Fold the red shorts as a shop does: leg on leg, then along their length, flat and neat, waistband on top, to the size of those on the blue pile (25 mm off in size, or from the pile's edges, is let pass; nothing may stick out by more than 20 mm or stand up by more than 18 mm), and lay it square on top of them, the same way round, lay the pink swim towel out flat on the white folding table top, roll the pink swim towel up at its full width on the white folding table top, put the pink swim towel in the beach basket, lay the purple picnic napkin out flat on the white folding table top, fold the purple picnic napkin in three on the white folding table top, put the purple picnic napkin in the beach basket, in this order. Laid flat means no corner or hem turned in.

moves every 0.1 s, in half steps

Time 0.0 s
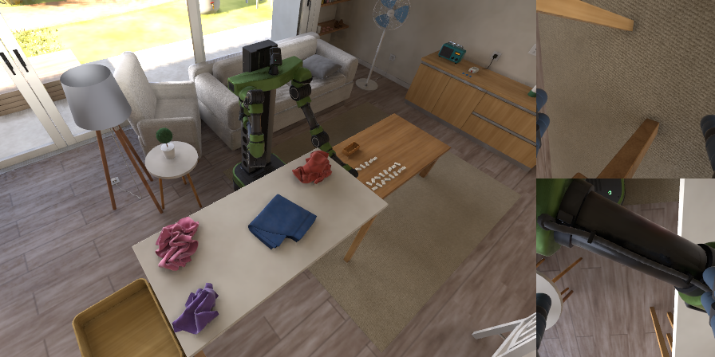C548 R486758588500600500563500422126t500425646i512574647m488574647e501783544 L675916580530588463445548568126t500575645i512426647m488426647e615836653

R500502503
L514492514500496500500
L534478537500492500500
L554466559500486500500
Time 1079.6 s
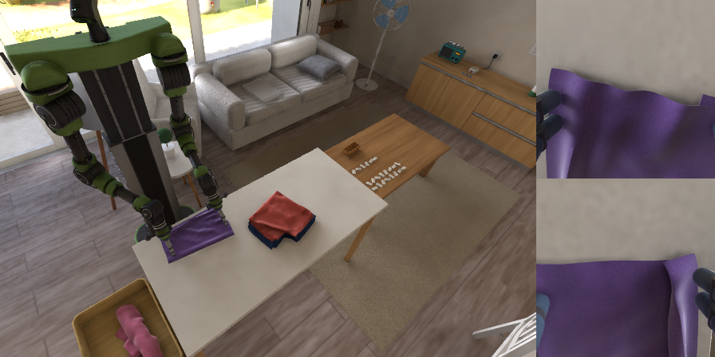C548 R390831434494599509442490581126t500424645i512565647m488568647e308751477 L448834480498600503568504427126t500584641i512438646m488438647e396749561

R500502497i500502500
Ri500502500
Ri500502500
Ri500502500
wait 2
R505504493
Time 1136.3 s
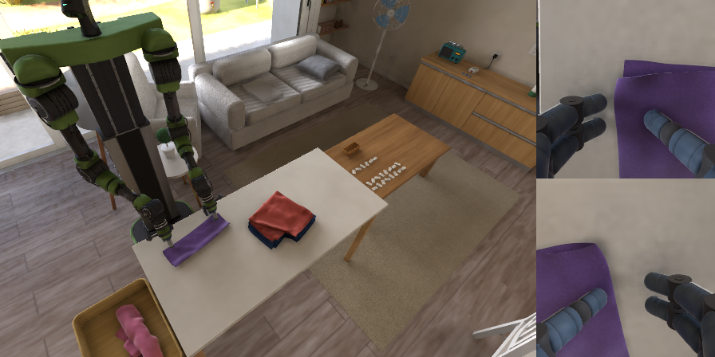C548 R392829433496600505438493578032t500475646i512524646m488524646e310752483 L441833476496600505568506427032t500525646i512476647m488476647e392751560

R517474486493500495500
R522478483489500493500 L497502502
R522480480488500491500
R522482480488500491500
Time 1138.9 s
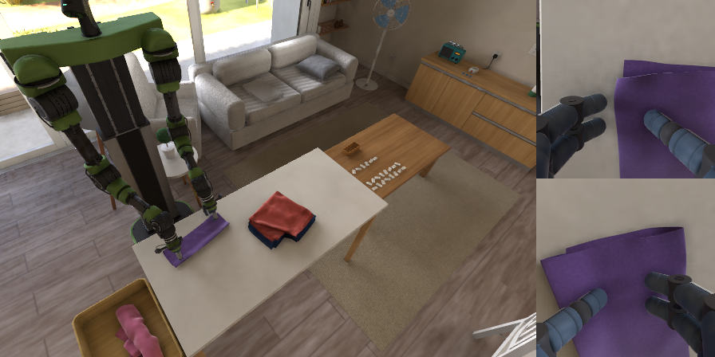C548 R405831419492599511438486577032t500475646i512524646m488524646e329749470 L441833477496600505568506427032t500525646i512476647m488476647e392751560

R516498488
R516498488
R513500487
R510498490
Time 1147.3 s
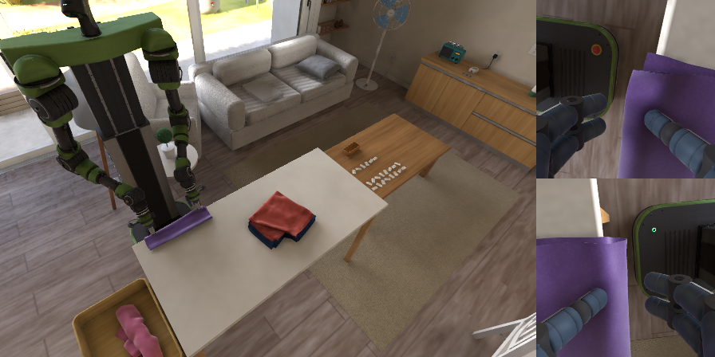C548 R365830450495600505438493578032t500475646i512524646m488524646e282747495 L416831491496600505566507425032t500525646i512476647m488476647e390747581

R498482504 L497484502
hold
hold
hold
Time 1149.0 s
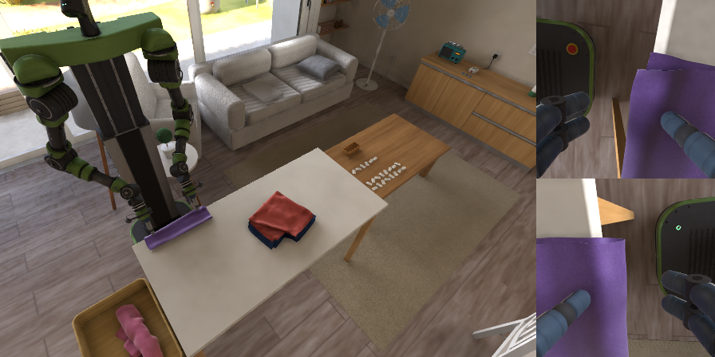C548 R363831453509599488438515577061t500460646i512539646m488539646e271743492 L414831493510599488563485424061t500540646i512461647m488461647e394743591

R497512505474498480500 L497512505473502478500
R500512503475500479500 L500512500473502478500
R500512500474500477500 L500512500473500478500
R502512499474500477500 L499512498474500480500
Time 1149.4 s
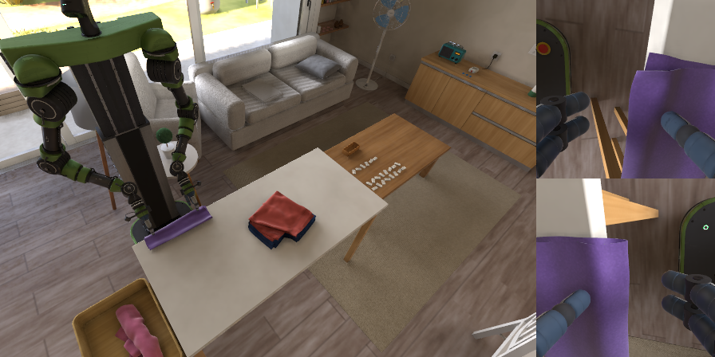C548 R363833453520594474441533574061t500460646i512539646m488539646e268742484 L414833493521594474559467427061t500540646i512461647m488461647e402742594

R502512499474500477500 L500512497474500480500
R505514496471500477500 L503512495471500477500
R507514492469500474500 L507514492469500474500
R510516490466500473500 L507516489466500473500
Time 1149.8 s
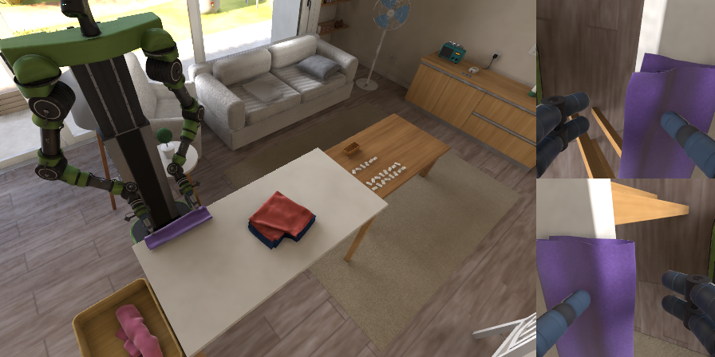C548 R363835452532586460446551567061t500460646i512539646m488539646e270743476 L415835492533586460554449433061t500540646i512461647m488461647e410743590

R510514490469500474500 L506514488467500475500
R508510494477498480500 L505508491475502481500
hold
hold
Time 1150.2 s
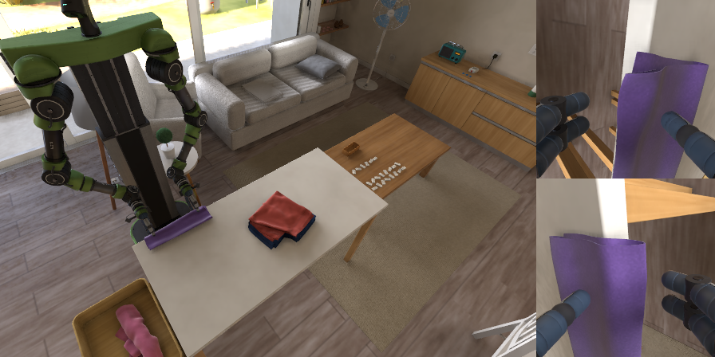C548 R365837451542575449453566558061t500460646i512539646m488539646e276745471 L416836490541575448547433442061t500540646i512461647m488461647e413745583

L497500500
hold
hold
hold
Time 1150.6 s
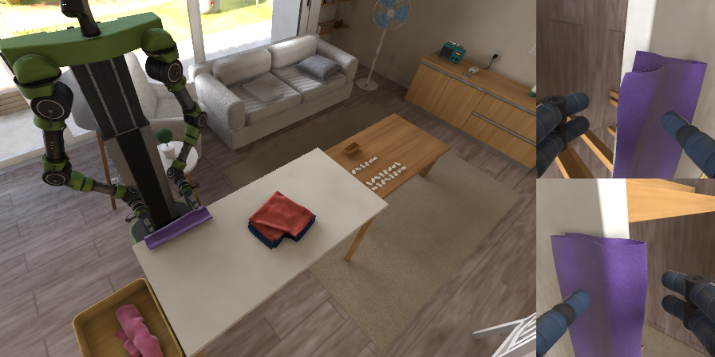C548 R365837451542574448453567558061t500460646i512539646m488539646e277745471 L416836490542574447546433442061t500540646i512461647m488461647e413745583

R502502499498500497500 L505498496
R502502496493500495500 L507498492
R503504495492500493500 L510496490
R505504493491500492500 L510496487
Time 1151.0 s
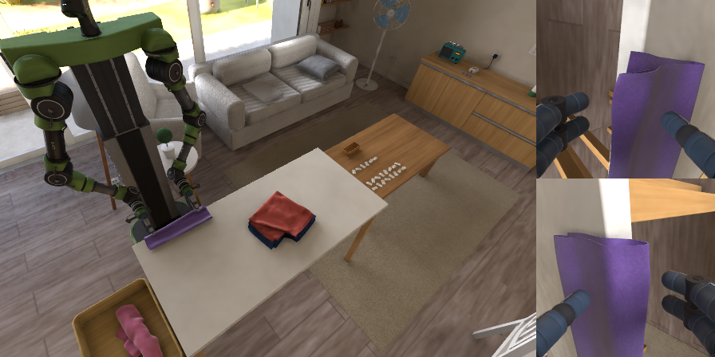C548 R366837450544572446455570556061t500460646i512539646m488539646e278746471 L417836489542574448547433442061t500540646i512461647m488461647e412745583

R508504491493500495500 L510496484
R510502487 L510498484
R512502486 L512498483
R512500483 L513498484
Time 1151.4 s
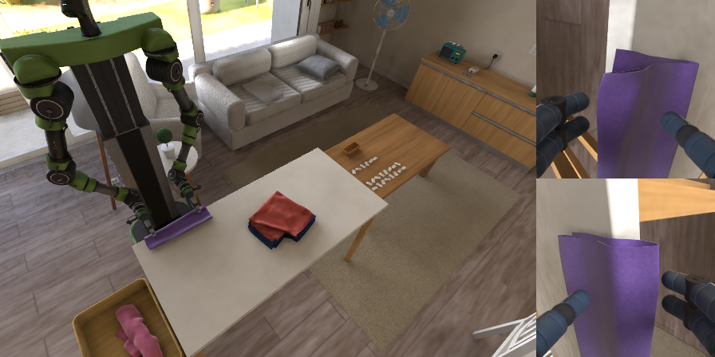C548 R367838448545570444456572554061t500460646i512539646m488539646e280746474 L419836486542574448547433442061t500540646i512461647m488461647e408745584

R512500483 L513498484
R512498483 L513496484
R510492487502502503500 L511494489501500502500
R508486491507500505500 L507488492502500503500
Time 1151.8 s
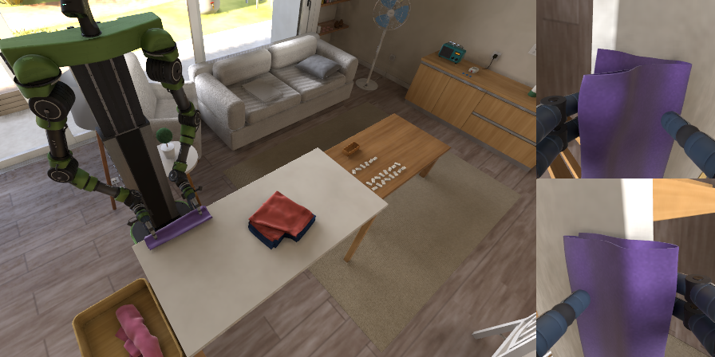C548 R369837446545570445456571555061t500460646i512539646m488539646e280747477 L421835484541575448547433442061t500540646i512461647m488461647e404746584

R503480495508500507500 L503486495507500505500
R502478496508500507500 L502484496507500505500
R503478498509500508500 L503484498507500505500
R505478496511500507500 L502484499507500505500
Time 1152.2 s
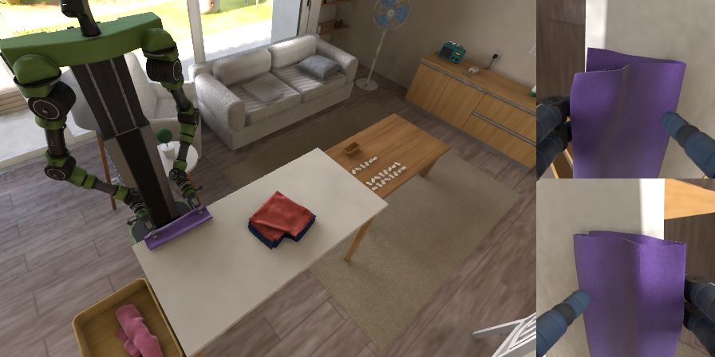C548 R370834445542575448453566558061t500460646i512539646m488539646e276745480 L422833483539578451549437440061t500540646i512461647m488461647e403745586

R503476495514500512500 L503484498512498509500
R505474493518500514500 L503482498514498512500
R505474493522500518500 L503480495518500514500
R505474493522500518500 L503480495517500515500
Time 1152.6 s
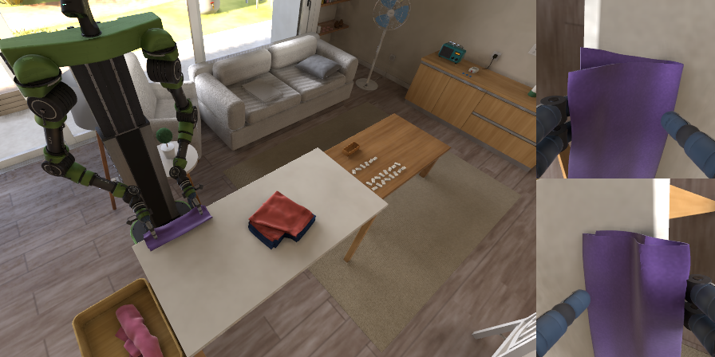C548 R370830444535583456448556565061t500460646i512539646m488539646e272744484 L422830483535584458553445435061t500540646i512461647m488461647e400744589

R505480496517500512500 L503484495
L502490496
R502496499
hold
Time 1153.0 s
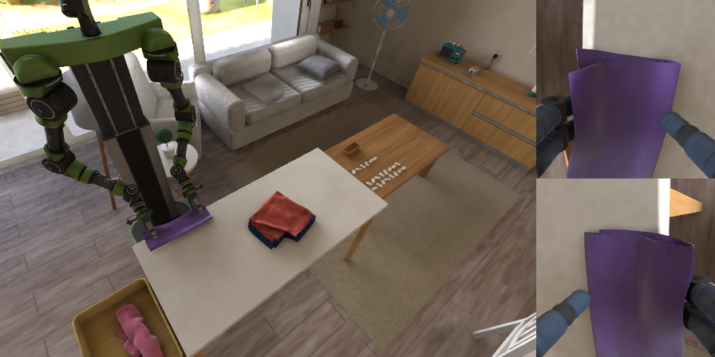C548 R371828444532587461446550568061t500460646i512539646m488539646e271743488 L422829483532586461555449433061t500540646i512461647m488461647e398744590

hold
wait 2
R497502505497500500500t500504500i500496500m500496500 L498502501t500496500i500504500m500504500
R493504508496500498500t500512500i500488500m500488500 L497502502499500498500t500488500i500512500m500512500
R491504512495498497500t500512500i500488500 L495504504498500497500t500488500i500512500m500512500
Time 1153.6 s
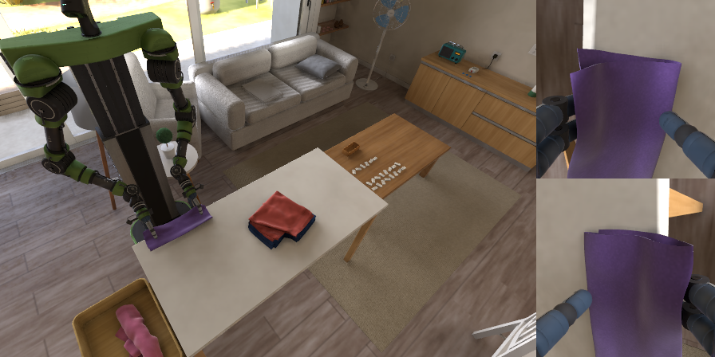C548 R371829444532586460446551567055t500464646i512536647m488536647e271743487 L422829483532586460555449433054t500536646i512464647m488464647e398744590

R490506510496500495500t500512500i500488500m500488500 L497504505495500497500t500488500i500512500m500512500
R489506511496500495500t500503500i500498500m500498500 L497504505495500497500t500497500i500502500m500502500
R490506510495500497500t500507498i500495499m500494499 L497504505495502497500t500493498i500506499m500506499
R492504509t500501500i500499500m500499500 Lt500499500i500501500m500501500
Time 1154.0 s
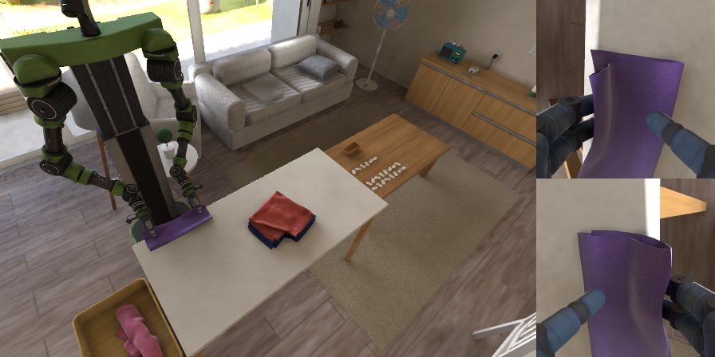C548 R369830446534584458447554566035t500474645i512527647m488526646e270743484 L422829483533584458553446435035t500526645i512474647m488474647e399744590

Rt500507498i500495499m500495499 Lt500493498i500506499m500506499
Rt500501501i500498501m500498501 Lt500499501i500503500m500502500
Rt500503499i500497499m500497499 Lt500497499i500503499m500503499
Rt500508498i500493499m500493499 Lt500492498i500507498m500507498
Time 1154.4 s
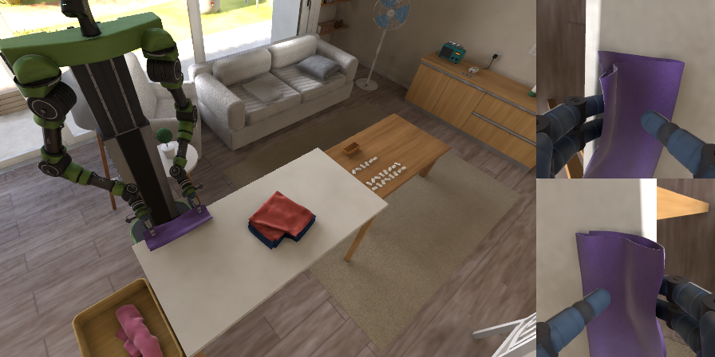C548 R368830447534584457447555565028t500478645i512523646m488523646e270743483 L421829484534584457553446435027t500522645i512478646m488478646e400744590

Rt500499500i500499500m500499500 Lt500501501i500500501m500500501
Rt500497501 Li500499501m500499501
hold
hold
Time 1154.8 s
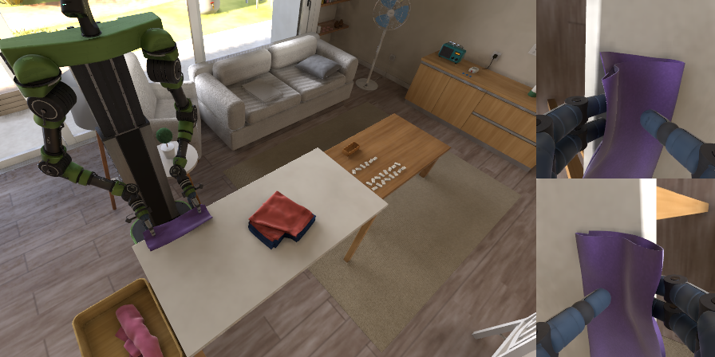C548 R368830447534584457447555565026t500478645i512521646m488521646e270743483 L421829484534584457553446435026t500522646i512479647m488479646e400744590

R502502499507500505500 L501502502511498507500t500501500i500499500
R502502499512500509500 L502504499520498515500
R502502496516500513500 L505504496527498522500
R502500496518500514500 L503504495529500523500
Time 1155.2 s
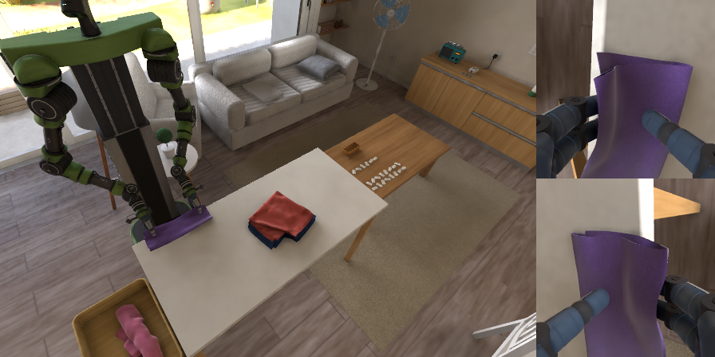C548 R369830446531587462445549568027t500477645i512522646m488521646e270743485 L422830484529589465557455431028t500523646i512478647m488478646e397744589

R503500498518500514500 L505502493530500525500
R503500498517500512500 L502502493529502523500
R503500498512500509500 L502500496521502517500
R502500499
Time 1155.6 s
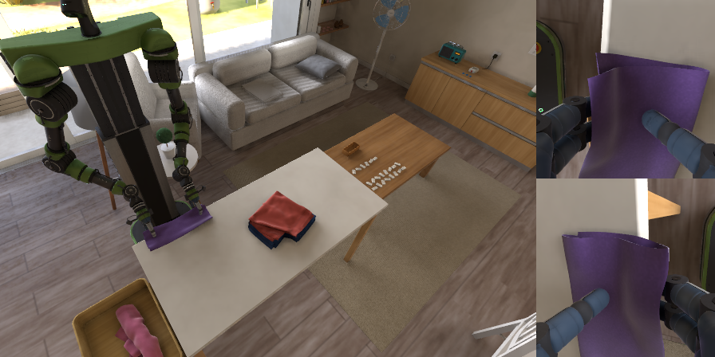C548 R369830446525592470442539572027t500477645i512522646m488521646e272743490 L422831483517596479561473425028t500523646i512478647m488478646e392745585

hold
L500500500501500502500
hold
hold
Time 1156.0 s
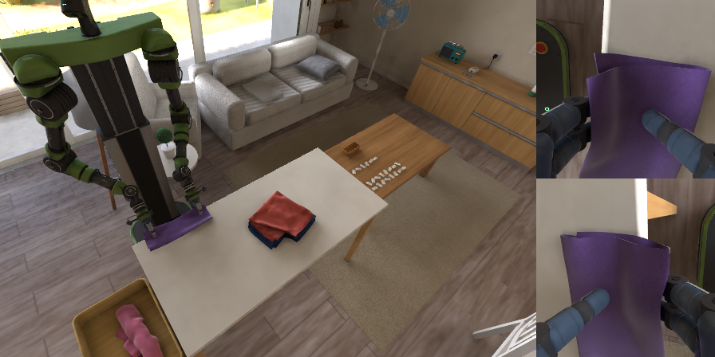C548 R369830446524593471442538572027t500477645i512522646m488521646e272743490 L422831483515597481561476425028t500523646i512478647m488478646e391746585

hold
R497500502t500504500i500495500m500496500 L497502505t500495500i500505500m500505500
R497502505 L493502508
R493504508t500504500m500495500 L492504509t500495500i500505500
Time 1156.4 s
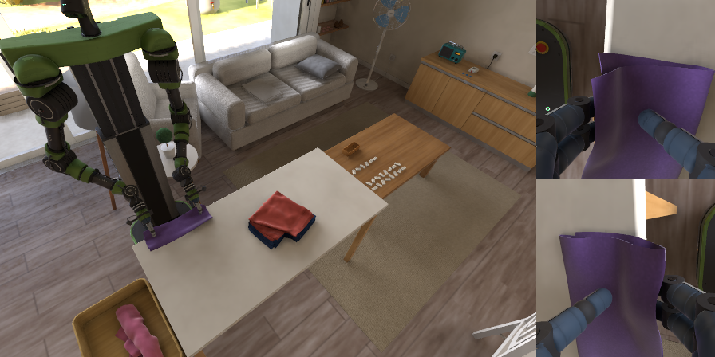C548 R369831447524593471442538572021t500480645i512518646m488519646e272743490 L421831484515597481561476425020t500519646i512482647m488482646e392745585

R493506508t500504500i500495500m500495500 L492502509t500495500i500505500m500505500
R492506509t500504500i500495500m500495500 L492504509t500495500i500505500m500505500
R493506508t500504500m500495500 L493504511t500495500i500505500
Rt500504500i500495500m500495500 L495502507t500495500i500505500m500505500
